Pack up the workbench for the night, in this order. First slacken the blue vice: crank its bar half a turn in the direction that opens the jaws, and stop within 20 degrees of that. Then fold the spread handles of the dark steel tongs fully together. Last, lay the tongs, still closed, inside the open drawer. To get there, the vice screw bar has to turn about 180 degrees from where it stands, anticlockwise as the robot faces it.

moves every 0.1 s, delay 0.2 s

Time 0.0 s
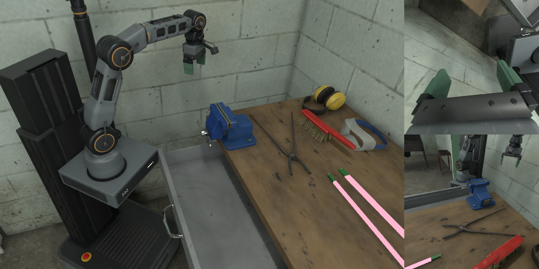C540 R494645537500600500455500411094e430603483

hold
R500501495500501499500
R501502487501503498500
R501504474502507496500
R502506461503510494460
R502508452503512493460
R502509448503513492460
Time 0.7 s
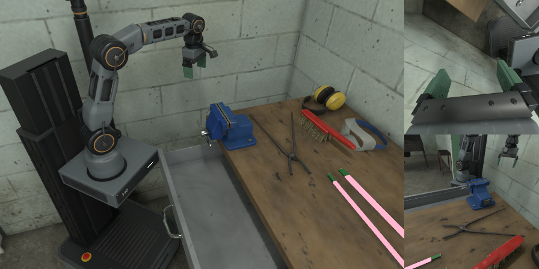C540 R494646530504600502449503414090e427601479

R502510448503513491460
R502509448503513492465
R503509448503513492500
R503510448503513492500
R503510448503513492500
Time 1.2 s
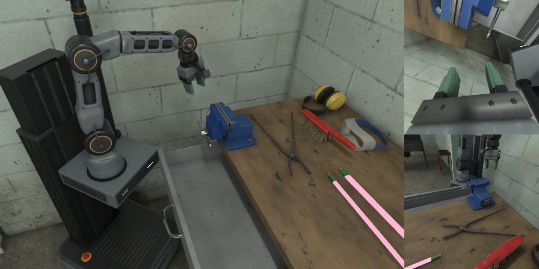C540 R496651503519598505432517429049e411597465

R503511449503513492500
R503512448502514491500
R503513448502514490500
R505517450503515489500
R508521452503516489500
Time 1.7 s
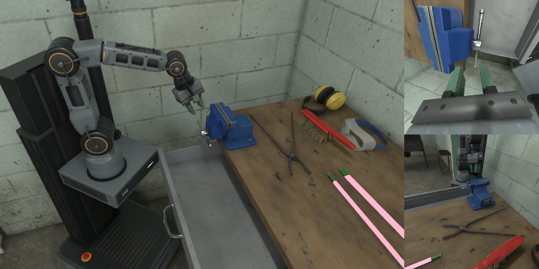C540 R497657475536593504421532448032e398597461

R513527460503516490500
R519534471502513491500
R519533484501509494500
R515525495
R509514501500502499500
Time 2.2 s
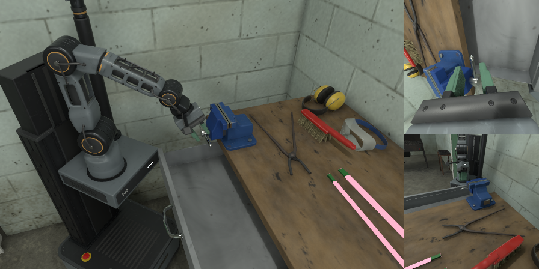C540 R503671455552586498418549471032e398597463

hold
hold
R500500500500499499500
R502504501500500498500
R504507501500501496500
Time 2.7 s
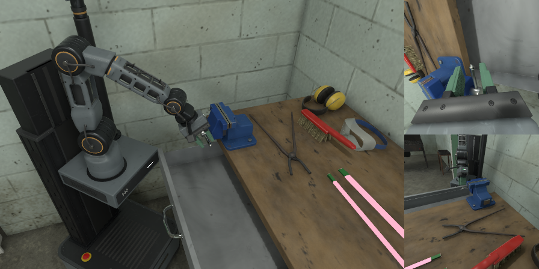C540 R506676455553585497418550474032e404596462

R507512503501501493500
R508514504501501492500
R507513503501501493500
R505509502500501494494
R503505501
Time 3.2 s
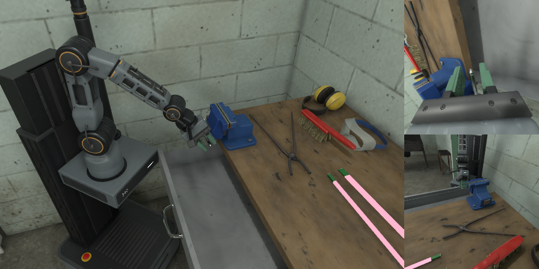C540 R509682456561579497423559475032e407596462

R501502501
hold
hold
R500500500501500500494
hold
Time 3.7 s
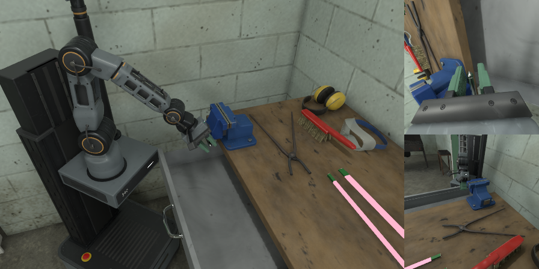C540 R510684456564577496425562476026e409596462

R500500500500500500495
hold
hold
R499499500499499500500
R499495500497496500500
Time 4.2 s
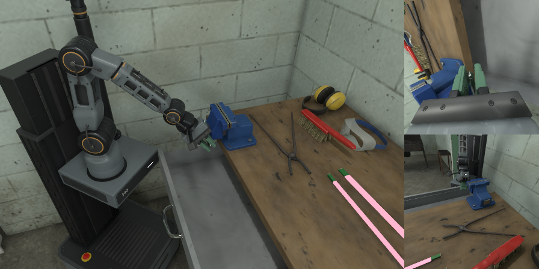C540 R510684456564577496425562476016e409596462

R499489501493492500500
R499481504488485500500
R498475508484479501500
R497473513482476500500
R497476517482474500500
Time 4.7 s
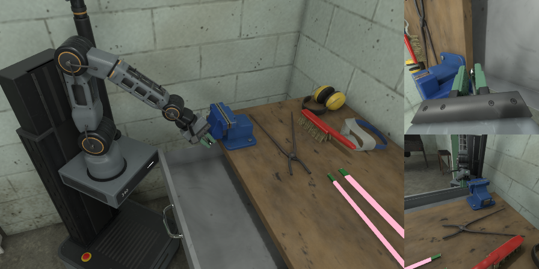C540 R510678457564577497430557456016e406596462

R496481519482473500500
R497485520482472499500
R498490520482473499500
R498493519482473499500
R499496518482473498500
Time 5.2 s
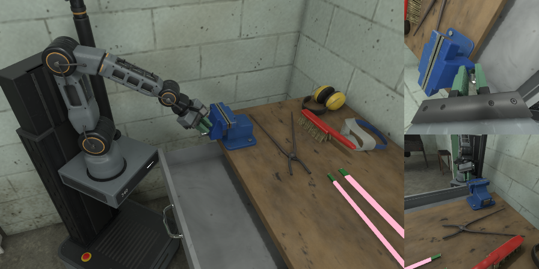C540 R506668465564577501461534415017e397597462

R498498516482473498500
R498499515481473498500
R498500514481473498500
R498501513481473498500
R497502512481474498500
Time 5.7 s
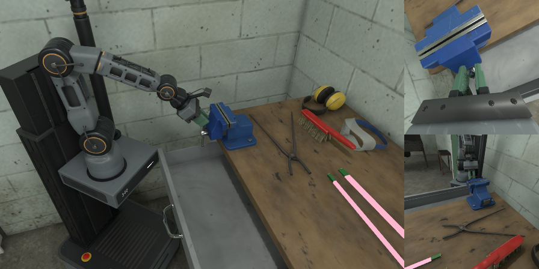C540 R504666472564576506507502400016e394597461

R497502513481474498500
R497503512481474497500
R497504512482474497500
R496505512482474497500
R496507512482474497500
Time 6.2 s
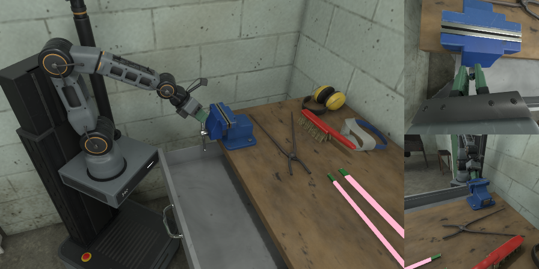C540 R503667479564576510550469420016e394597460

R495509513482474496500
R495511513482474496500
R495513513482474496500
R495517512482474495500
R495520511482475495500
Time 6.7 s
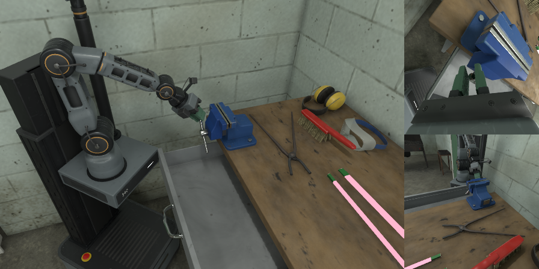C540 R501671485563576515576445465016e395597460

R495524509481475495500
R496525506482477495500
R497522503486482497500
R497515500491488498500
R498507499495494499500
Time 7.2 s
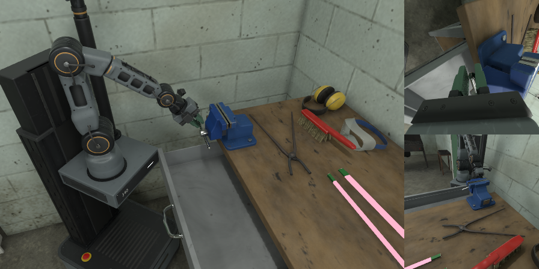C540 R499682490562576518574435519016e400596461

hold
hold
R498500499
R500500500500500500500
hold
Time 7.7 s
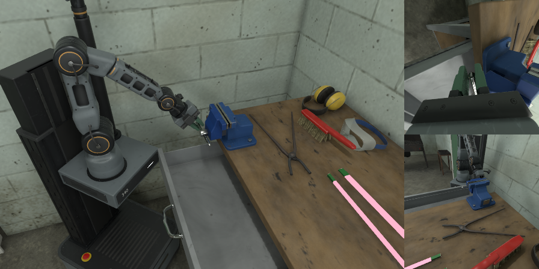C540 R499685490562576518571436529016e403596462

hold
hold
R500500499500500500517
R499500499
R498500499501501500500
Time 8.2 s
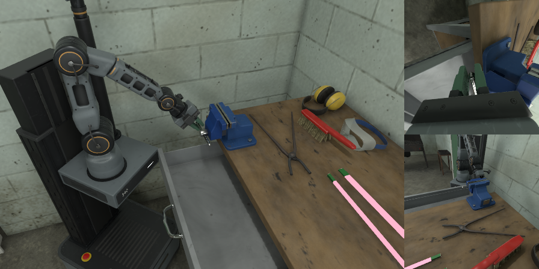C540 R499685490562576518571436530015e403596462

hold
hold
hold
hold
R497497500499500502500
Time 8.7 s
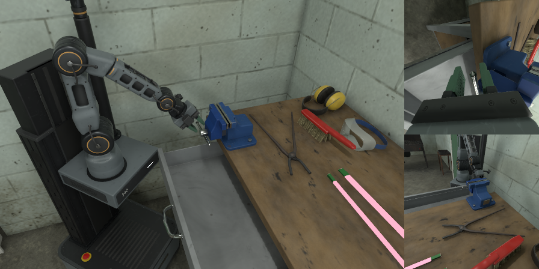C540 R499685490562576518571436529032e403596462

R494492501499500505500
R488484501498500508500
R483476502497500510500
R485464500498501508500
R491455498499502504500
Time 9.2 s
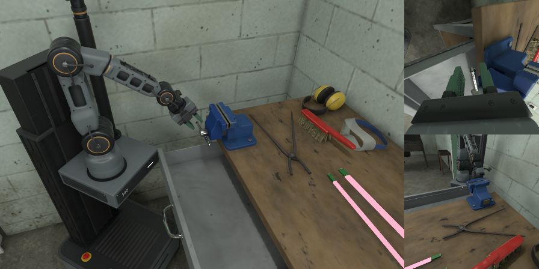C540 R495680490555582516576442530032e399597460

R506452495499502501500
R521454494499502501494
R534462493499503501500
R541469492500503501500
R547477490500502502494
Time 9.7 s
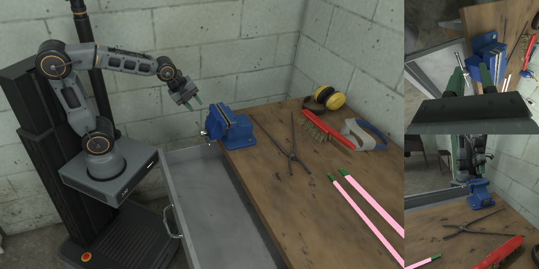C540 R498658488551585513580448529032e392598458

R550484490499502502494
R552491490499502502494
R551495490499502502494
R552500489500502502494
R552504490500502501495
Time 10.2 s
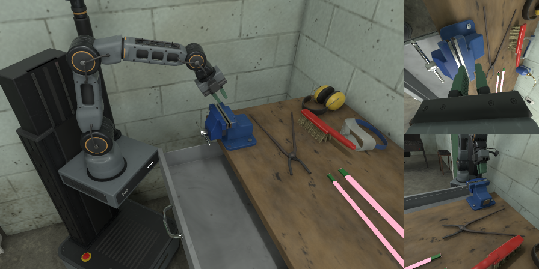C540 R523648483548587510583451526015e413597464

R552508490499502501497
R552511490499502501497
R551516489499503501500
R549519489500503501497
R548523489500502501500
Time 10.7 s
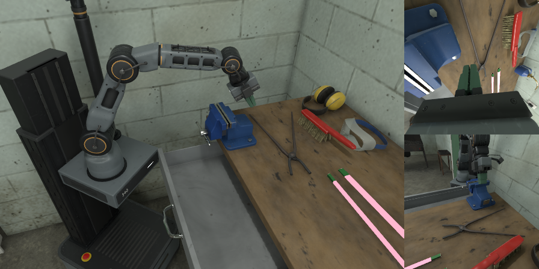C540 R547651478545589508586455524001e441605466

R546526489500502500500
R542531488499502499500
R538535488499502499500
R533540488500502499500
R527542489
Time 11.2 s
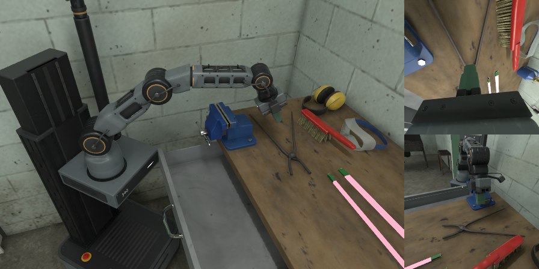C540 R573665471543590505588457520000e466625465

R518536493500501498500
R509526497
R503513499
R501506499
hold
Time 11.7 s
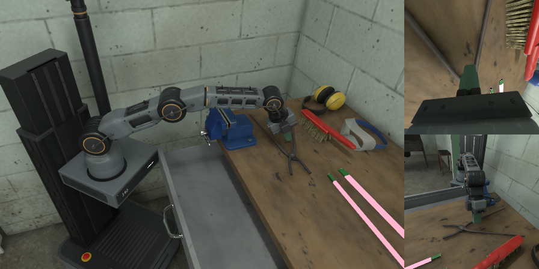C540 R583682467544589504588456519000e476642463

hold
hold
R500501500
R500503500
R500505501
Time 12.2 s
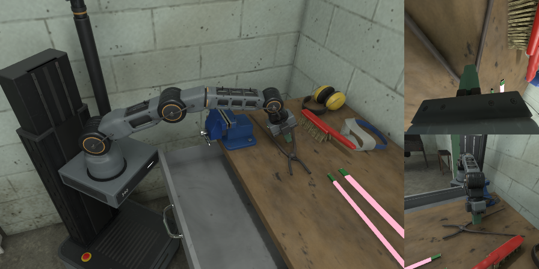C540 R584683467545589504588455519000e477642463

R500506501
R500505500
R500505500
R500505500
R500505501
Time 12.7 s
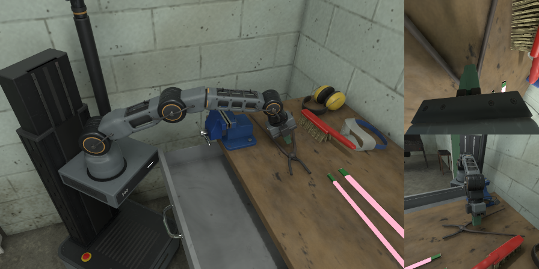C540 R584686467545589504587455519000e477642463

R500505500
R500506500
R500506500
R500505500
R500505500
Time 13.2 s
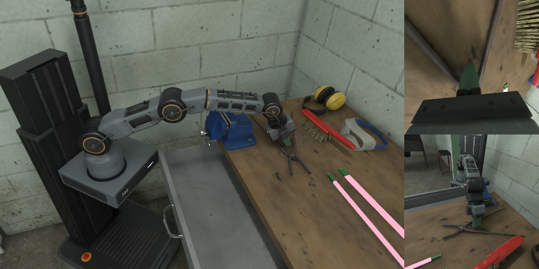C540 R584689468545589504588455519000e477642463

R500505500
R500505500
R500505500
R500507500
R500500500
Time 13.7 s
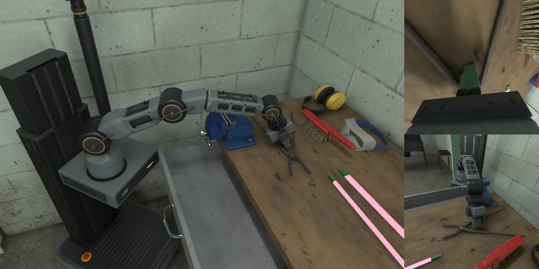C540 R584691468545589504587455519000e477642463

hold
hold
hold
hold
hold
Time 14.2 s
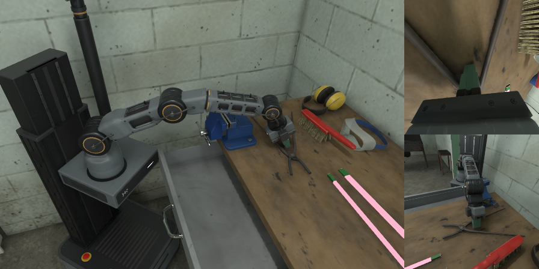C540 R584691468545589504587455519000e477643463

R495500495499499503500
R489499489499499505500
R484499483499500507500
R483499479499501509500
R483501477499503510500
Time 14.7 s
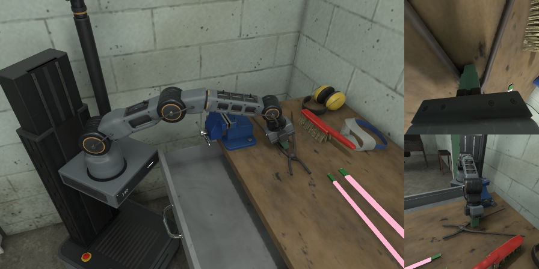C540 R582691466541591504589459520000e476641463

R484501476499505509500
R484502475500507508500
R486501475501509508500
R487501475501511508500
R487501475501513507500
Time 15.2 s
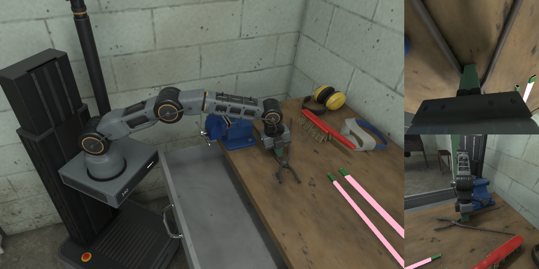C540 R573691454527596501595473514000e475639458

R486501475501515507500
R487501475501516506500
R488501476502517506500
R488501478502517505500
R488501479502518504500
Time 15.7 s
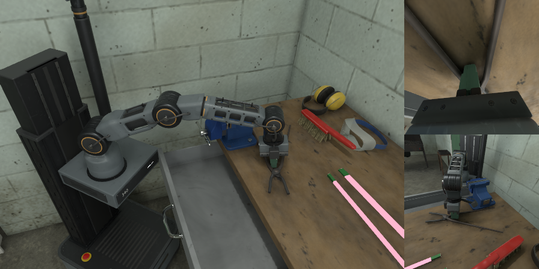C540 R565691440514599498598486486000e475640453

R489500481501518504500
R490500482501517503500
R491500484501516503500
R493500488501513502500
R496499492501509501500
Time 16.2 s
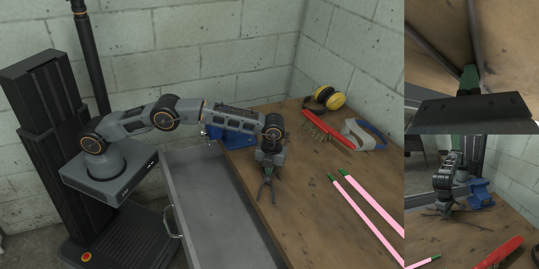C540 R560692431506600498591493458000e474639448

R498492498
R500484502501501500540
R502480504505497497540
R502483502509494495540
R501489500510494495540
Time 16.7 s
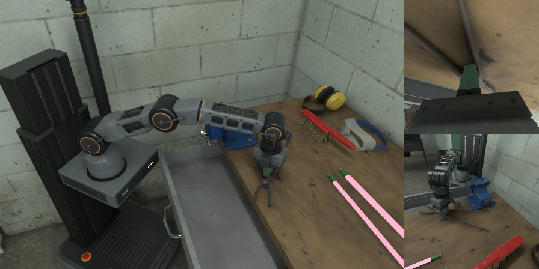C540 R558687428505600500584496446000e473639447

R501495500508495496540
R501499501505497498540
R500499500502499499540
R500500500500500500540
R500500500500500500540
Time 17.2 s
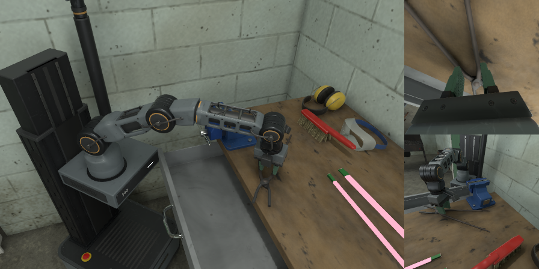C540 R559683428511598514588497453040e472637444

R500500500500500500540
hold
hold
hold
hold
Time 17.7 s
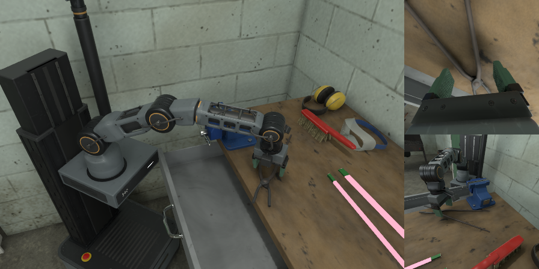C540 R559683428511598514588497453085e472637444

R500504505
R499507510
R499509512
R499509511
R500511507
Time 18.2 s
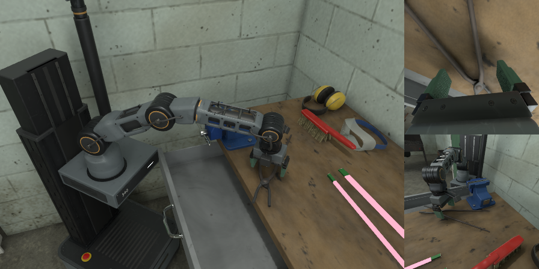C540 R559685431511598514588497453094e471636445

R500510502
R500509500
R500507500500500500472
R498504501501500501500
R497502501501500502500
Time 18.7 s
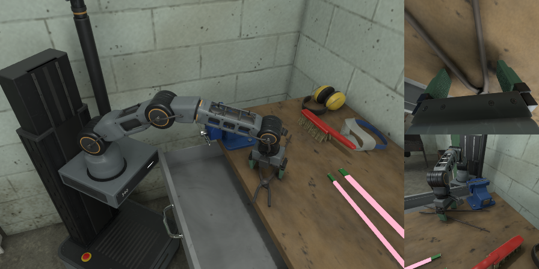C540 R559690433511598514588496453094e471635446

R496501501501500502500
R497501502501500502500
R498501501
hold
hold
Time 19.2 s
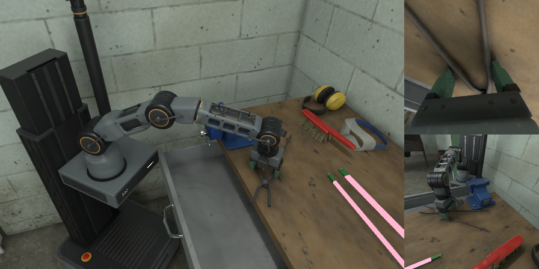C540 R557691434508598515588500453072e471635446

R500500500500500500460
R500500500500500500460
R500500499500500500460
R500500499500500500460
R500501500500501500490
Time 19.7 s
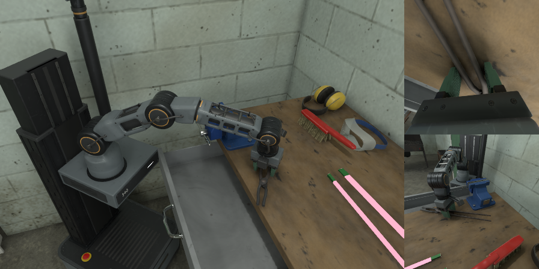C540 R557691434508599515588500453046e471635446

R500500500500500500490
R500500500500500500490
R500494500500500500490
R500487500
R500477500
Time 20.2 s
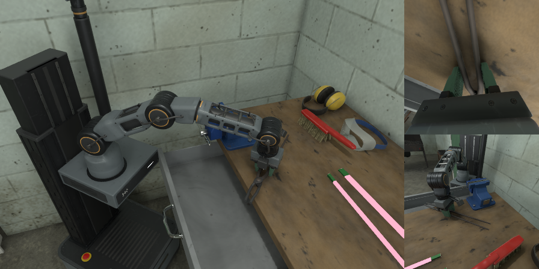C540 R557691434508599515588500453039e471635446

R500471500
R500472500
R500479500
R499489500
R499496500
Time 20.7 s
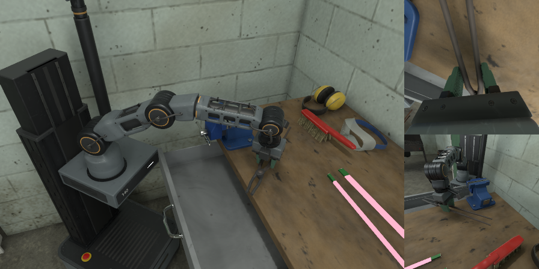C540 R557680434508599515588500453039e471635446

hold
hold
R497498492500498500500
R492499482500495500500
R486500468501492499500
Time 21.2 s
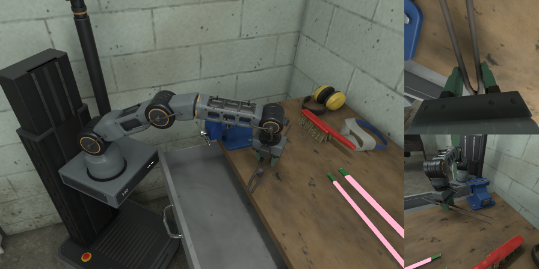C540 R557679434508599515588500453039e471635446

R482501458501489499500
R478501451500487499500
R475502451500486500500
R472502453501484500500
R469504455502483500500
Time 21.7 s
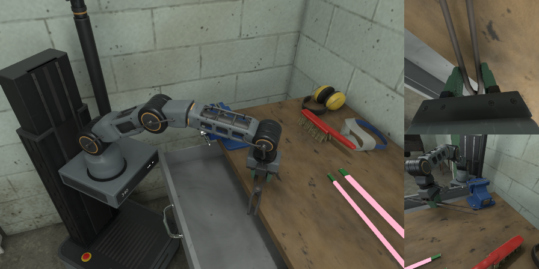C540 R549680414506598517596499471039e468633438

R466509459503481500500
R465514464503479500500
R468526471502479500500
R473537479500481499500
R481545489498485499500
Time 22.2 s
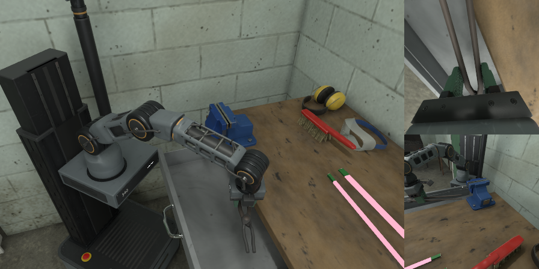C540 R532686393499597523600500507039e461632427

R488549495497489500500
R494552500497493500500
R497551502497495500500
R498543502497497500500
R499534501
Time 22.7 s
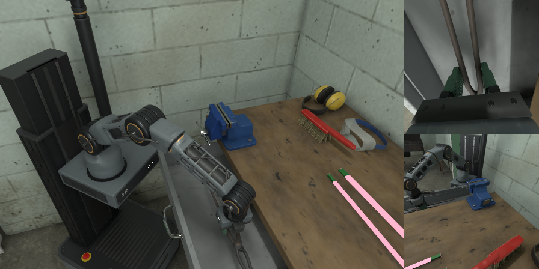C540 R524712388495598519596500529039e460634424

R500525500
R500518500
R500510500
R499506500
hold
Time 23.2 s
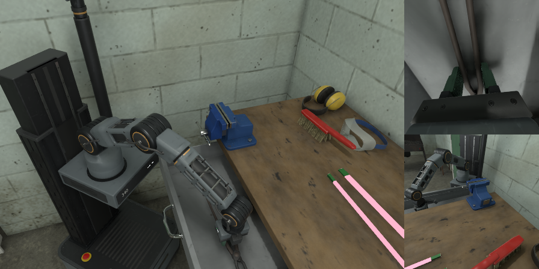C540 R524728389494598516595500531039e464640423

R500499500
hold
hold
R500501500500500500524
hold
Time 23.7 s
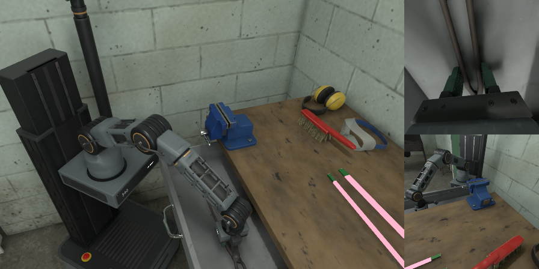C540 R524729389495598516595500530039e464641422

hold
hold
hold
hold
hold
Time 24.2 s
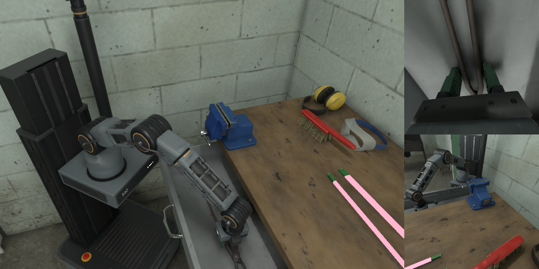C540 R524729389495599516595500530051e464641422

hold
R500496501
R500489501
R500478500500500500532
R500469500
